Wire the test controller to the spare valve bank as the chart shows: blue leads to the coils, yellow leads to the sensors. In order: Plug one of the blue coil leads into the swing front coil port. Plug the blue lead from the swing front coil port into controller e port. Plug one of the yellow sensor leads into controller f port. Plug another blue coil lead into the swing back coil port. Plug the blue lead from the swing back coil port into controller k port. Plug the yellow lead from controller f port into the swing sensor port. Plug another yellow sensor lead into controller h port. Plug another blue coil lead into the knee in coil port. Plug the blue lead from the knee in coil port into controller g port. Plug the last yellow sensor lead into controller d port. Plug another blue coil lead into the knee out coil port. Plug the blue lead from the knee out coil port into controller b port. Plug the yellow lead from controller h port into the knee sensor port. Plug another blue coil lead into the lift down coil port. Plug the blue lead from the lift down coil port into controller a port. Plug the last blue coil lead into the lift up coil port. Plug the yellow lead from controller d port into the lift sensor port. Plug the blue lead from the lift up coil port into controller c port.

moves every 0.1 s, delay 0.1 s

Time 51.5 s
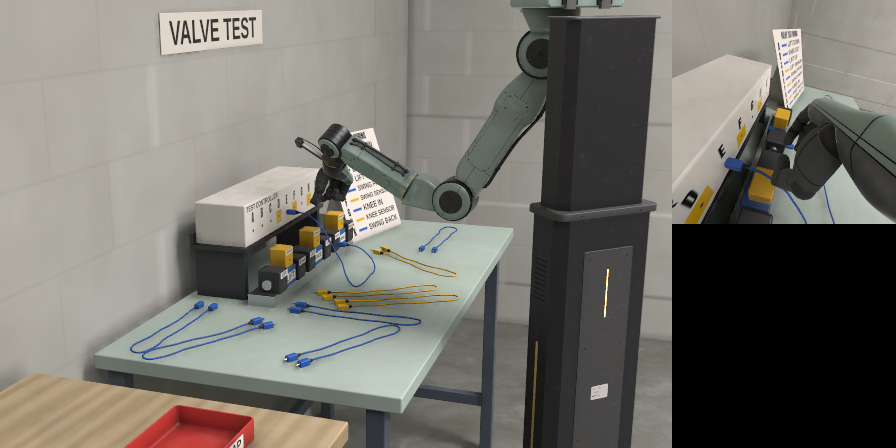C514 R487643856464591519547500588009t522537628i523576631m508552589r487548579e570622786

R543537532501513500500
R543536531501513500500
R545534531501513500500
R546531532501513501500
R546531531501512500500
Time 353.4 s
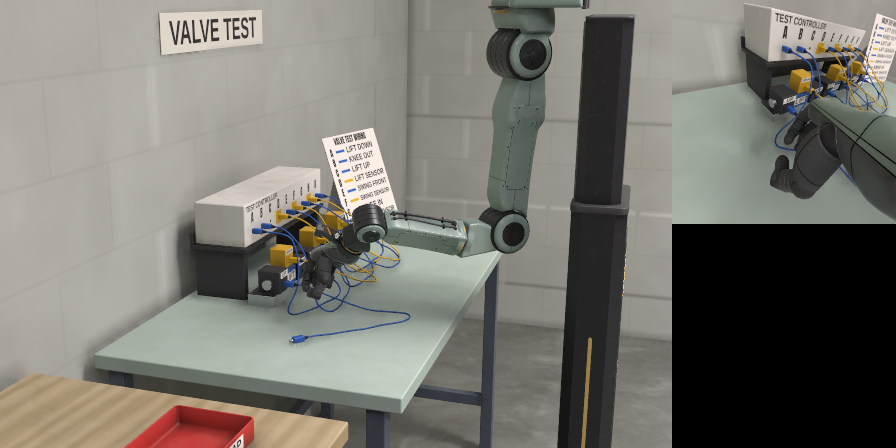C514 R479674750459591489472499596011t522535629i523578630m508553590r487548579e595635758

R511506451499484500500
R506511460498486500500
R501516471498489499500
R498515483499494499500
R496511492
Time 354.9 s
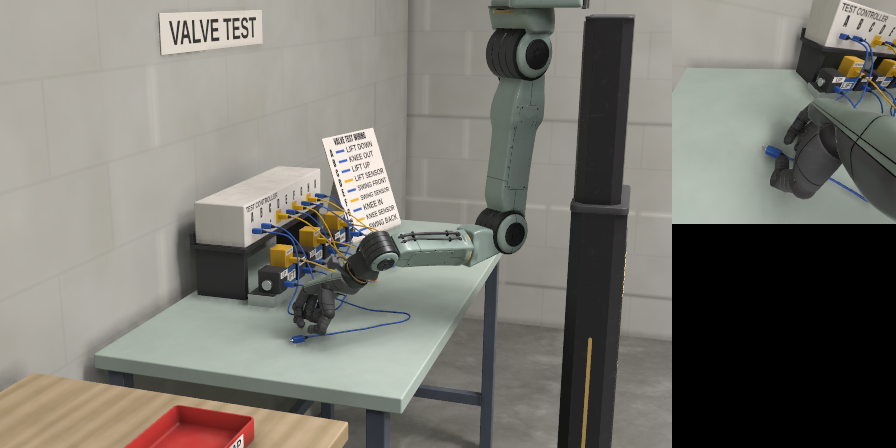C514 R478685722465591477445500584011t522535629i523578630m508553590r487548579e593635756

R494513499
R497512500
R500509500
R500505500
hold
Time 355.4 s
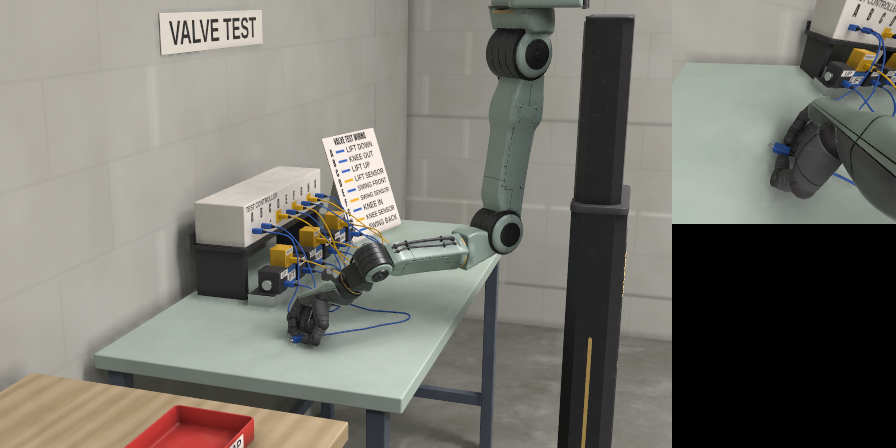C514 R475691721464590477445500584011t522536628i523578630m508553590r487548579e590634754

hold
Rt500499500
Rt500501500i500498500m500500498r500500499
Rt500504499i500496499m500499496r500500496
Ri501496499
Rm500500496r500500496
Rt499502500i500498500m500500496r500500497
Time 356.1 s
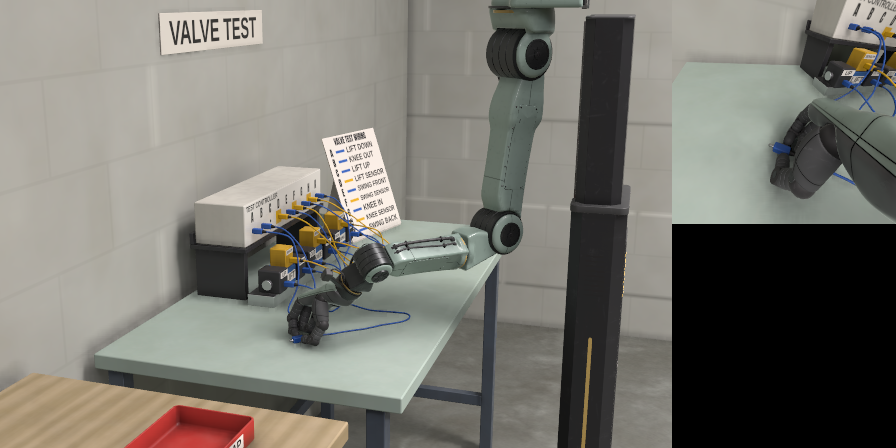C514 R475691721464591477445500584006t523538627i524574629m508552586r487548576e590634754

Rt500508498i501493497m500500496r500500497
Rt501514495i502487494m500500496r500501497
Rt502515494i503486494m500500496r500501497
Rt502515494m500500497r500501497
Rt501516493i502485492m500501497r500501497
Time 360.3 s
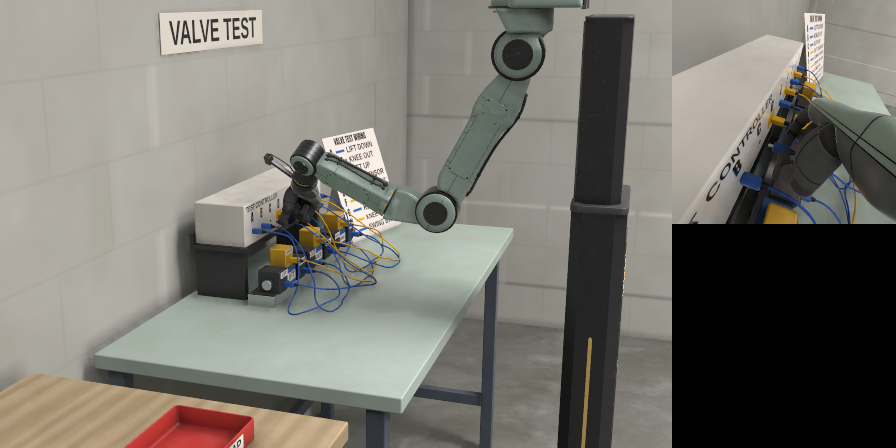C514 R462649825459590510537507593001t523543628i525571631m508555575r486552567e557625770

R493499502
R492499503
R493500503
R493500502
R494500502
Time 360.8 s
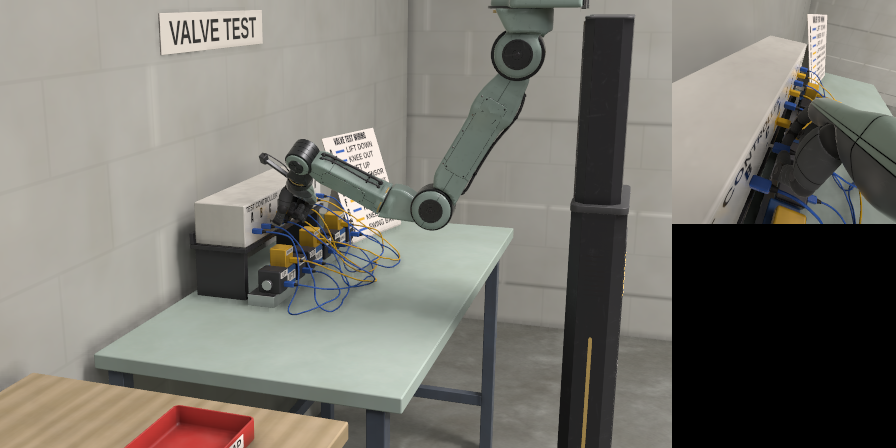C514 R459649826459590510537507593001t523543628i525571631m508555575r486552567e554624771

R496499501t502509496i502490495m500499500r500500501
Rt502510496i502489494
Rt503512494i502487492
Rt503514493i502485491
Rt503516492i503484490
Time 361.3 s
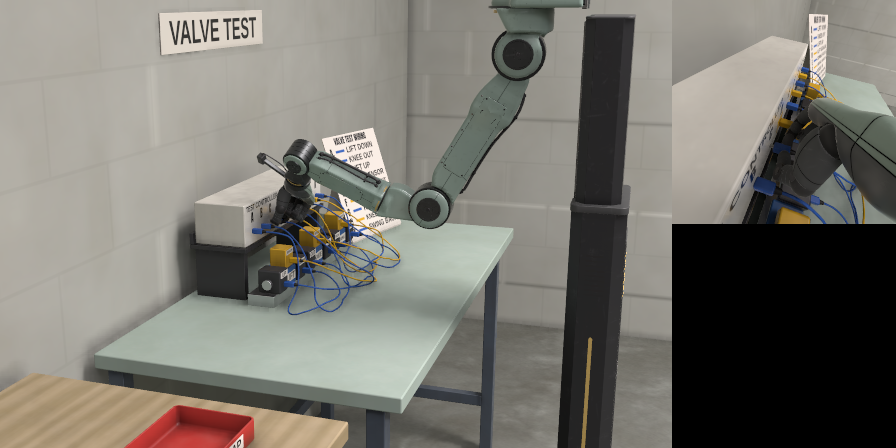C514 R458649827459590510537507593000t522543628i524571631m508554575r486552568e553623771

Rt504518491i504482489
hold
hold
R496499501
R494499501500501500500
R492498500
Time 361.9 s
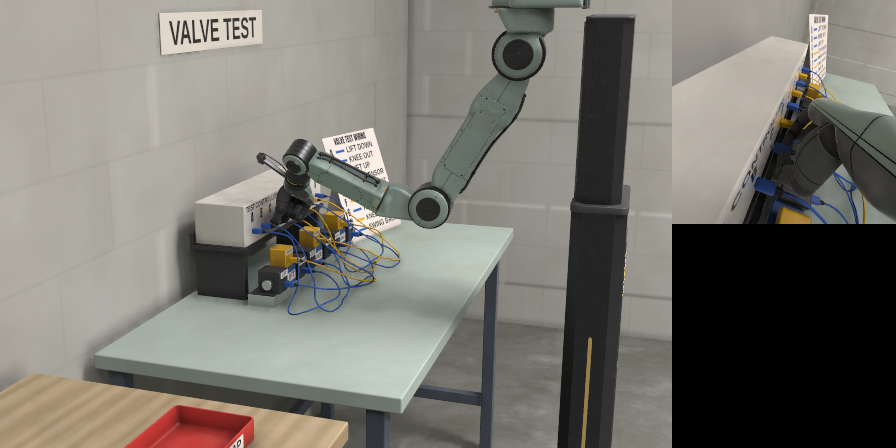C514 R458648827459590510537507593000t522543628i524571631m508554575r486552568e553623771

R490498500
R491499500
R492501500
R492501501
R493501502
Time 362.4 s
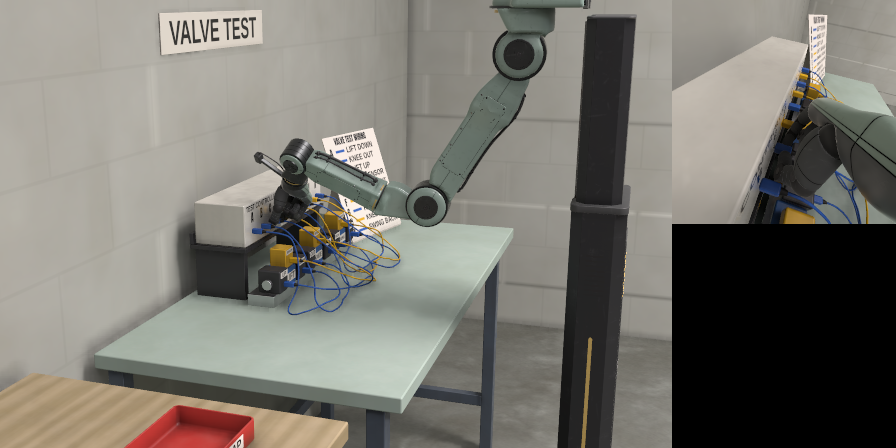C514 R456648827459590510538507592000t521543628i524571631m508554575r486552568e551622772

R495500502
R495498502
R494497501
R493497500500500500500
R492498500
R492499501
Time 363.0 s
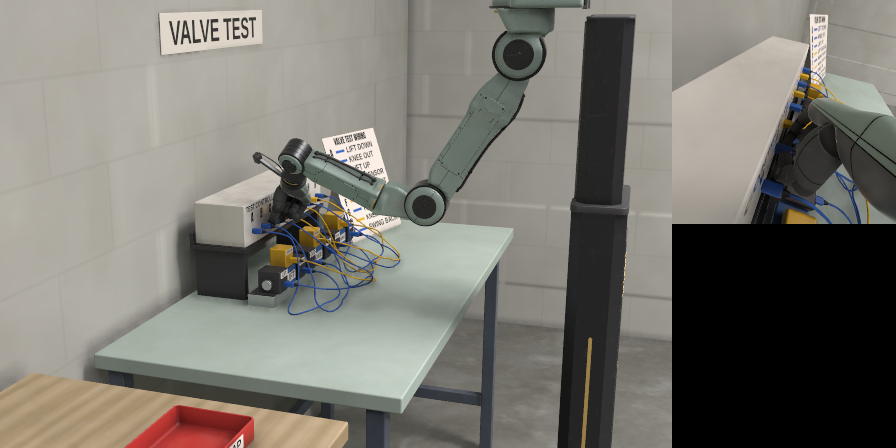C514 R456648827459591510538507592000t520543628i524571631m508554575r486552568e550622772

R492499501
hold
hold
R497499500t502509496i502490496
R500500500t501500500i500499500
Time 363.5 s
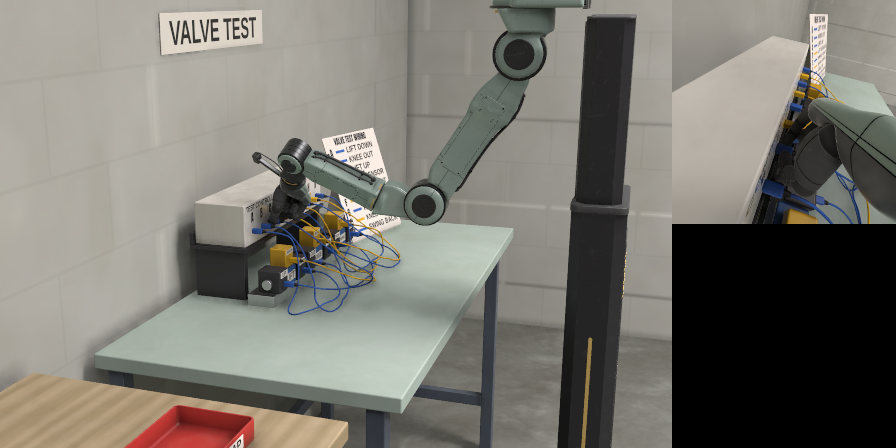C514 R455648827459591510538507592000t520543628i524571631m508554575r486552568e550621772

R501500500t500499500i500501500
Rt500499500
R502498499t500499500i500501500
R503496498t500498500i500501500
R505491497t500496499i500504499
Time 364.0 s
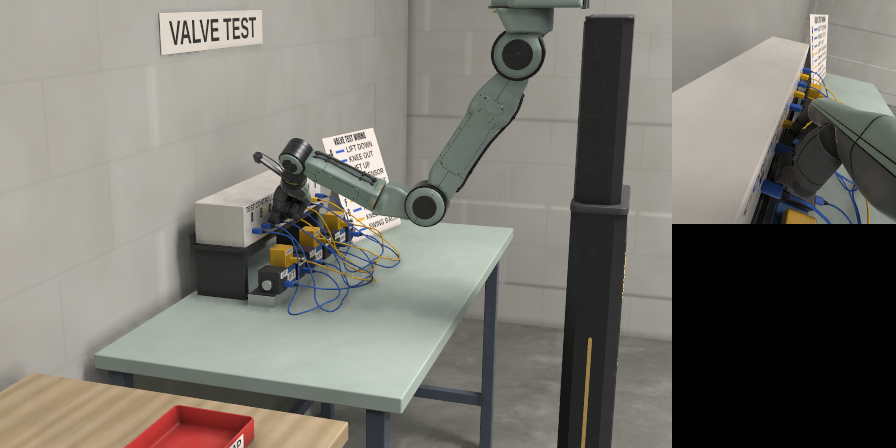C514 R456648827459590510538507592003t520541628i524573631m508554575r486552568e551622772

R507487496i499504499
R509485495t500498500i499502499m500499503r500499502
R511486494t501499501m500499507r500498506
R510490495t502499501i500499500m500500508r500499506
R508494497m500500507r500499507
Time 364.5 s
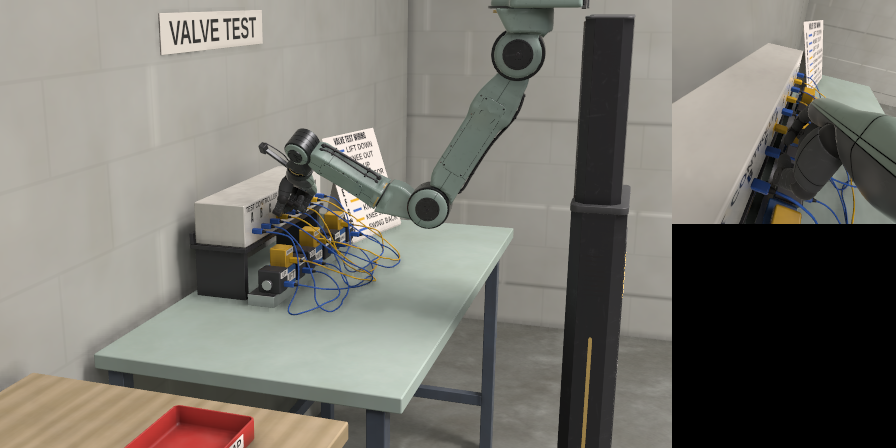C514 R460641825459590510538507592008t520538628i523577630m508553579r487550570e553623771

Rm500500507r500499506
R501499500
R500500500r500499503
Rm500500501
hold
hold
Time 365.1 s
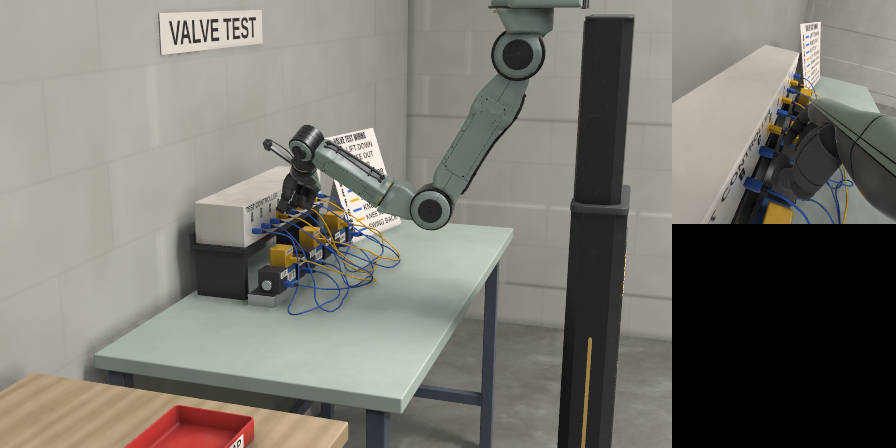C514 R462640824459591510538507592008t522537629i524576630m508553589r487548580e554624770

R507493500500499500500t500496500i499504500
R516487502500497500500t500492502i499507500
R531488510500493500500t500492500i499507500m500500501
R545491519500488499500
R552497526501485499500
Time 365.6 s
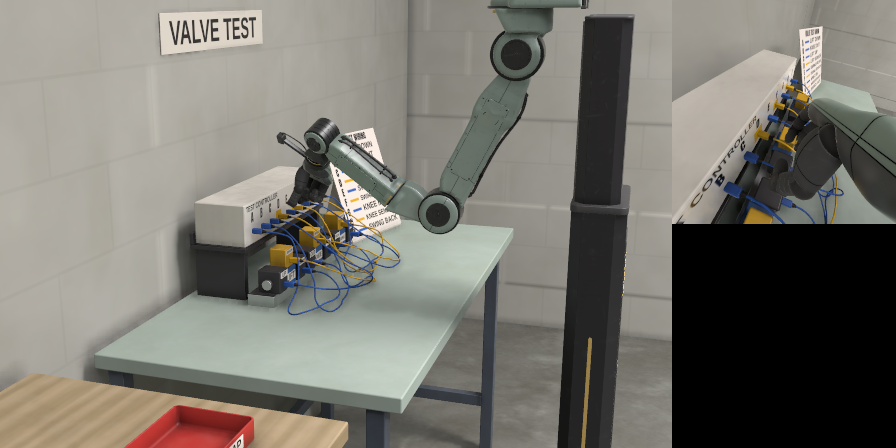C514 R472635827458591507530507595019t522529629i523583630m508552589r487548580e559626771

R553501529501484500500
R550502527501484500500
R545502524501485500500
R542501522501486500500
R541499521502487500500
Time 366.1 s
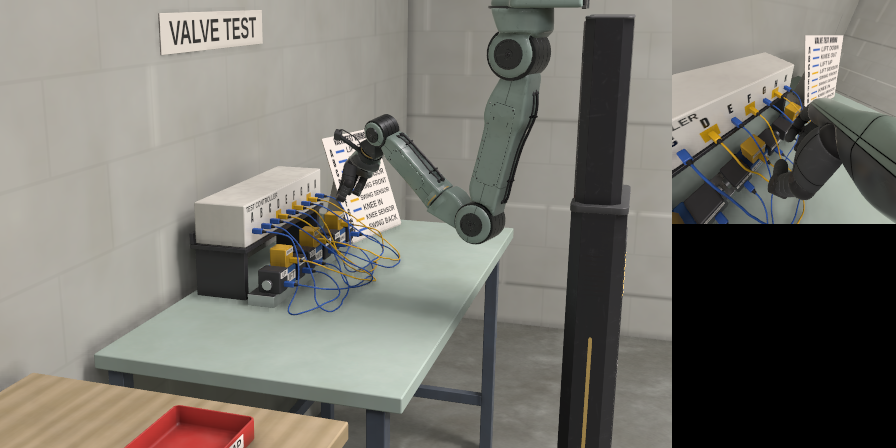C514 R500635841458591495500505600021t522528628i523584630m508553590r487548580e583633771

R540499520502488500500
R540499520501488500500
R539498519501488500500
R539498519501488500500
R539498519501488500500
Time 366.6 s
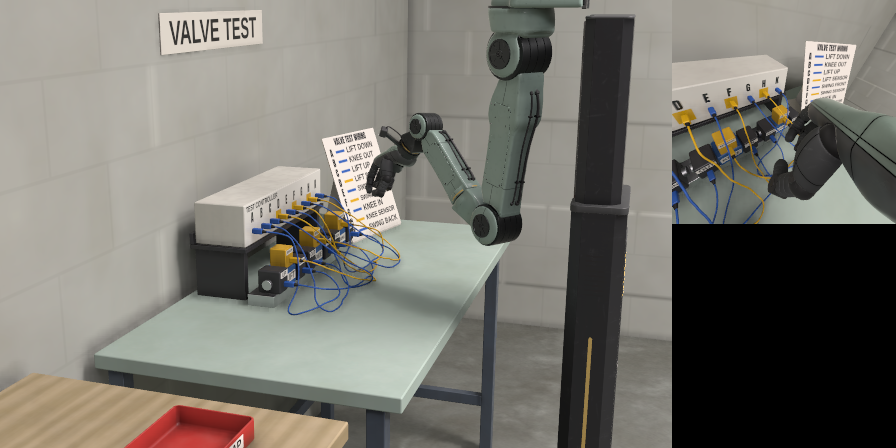C514 R523634851460591487475503597021t522528628i523584630m508553590r487548580e593634771

R539498520501488500500
R540499520501488500500
R539499520501489500500
R537499519501489500500
R529499516501491500500
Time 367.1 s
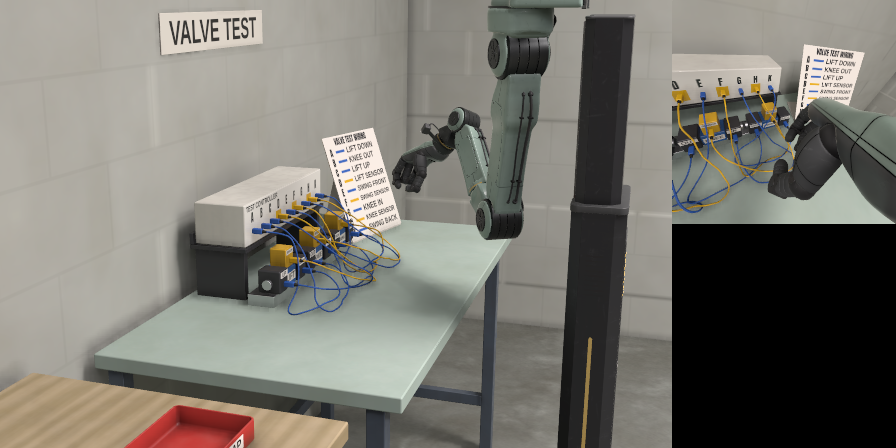C514 R545633862462590480453500589021t522528628i523584630m508553590r487548580e596633778

R519500511500494499500
R509500505500497499500
R503500501
hold
hold
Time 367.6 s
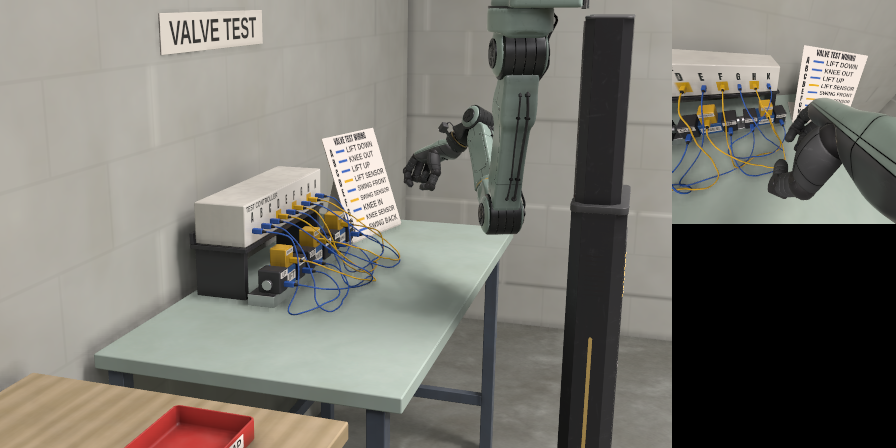C514 R552633865464591477446500584021t522528628i523584630m508553590r487548580e598632785

hold
hold
hold
hold
hold
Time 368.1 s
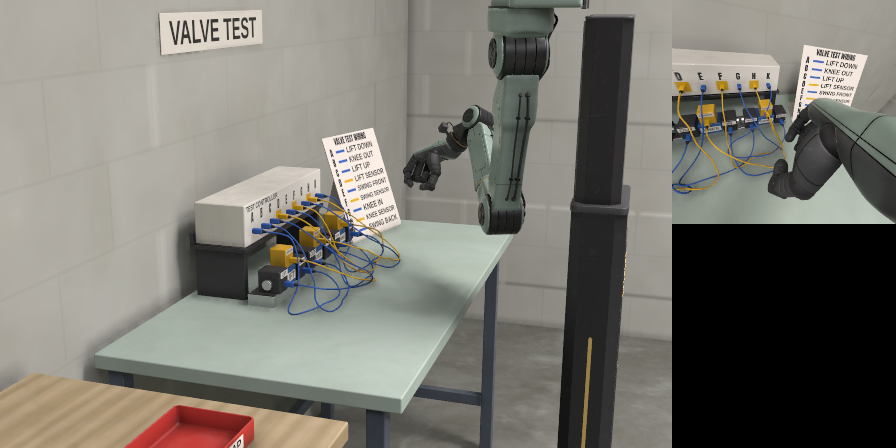C514 R552633865464591478447500584021t522528628i523584630m508553590r487548580e598632785

hold
hold
hold
hold
hold
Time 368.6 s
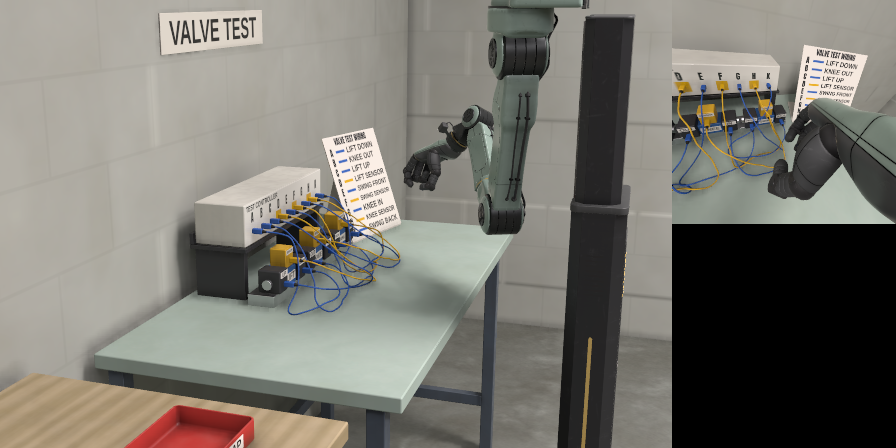C514 R552633865464591478447500585021t522528628i523584630m508553590r487548580e598632785

done
